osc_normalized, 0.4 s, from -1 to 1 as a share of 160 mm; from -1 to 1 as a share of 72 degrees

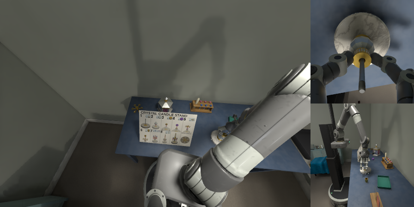R 431 -278 109, 0 0 -100, -13 -99 0, 25, tips 0 -26 175, 30 103 174, 0 22 178, -30 94 176. Base. Camera 11 176 905, 58 15 -80, 26 -97 0

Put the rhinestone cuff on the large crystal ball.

[-0.001, -0.001, -0.016, 0.000, 0.000, 0.000, 0.87, 0.000, 0.000, 0.000, 0.000, 0.000, 0.000, 0.000, 0.000, 0.000, 0.000, 0.000, 0.000, 0.000, 0.000, 0.000]
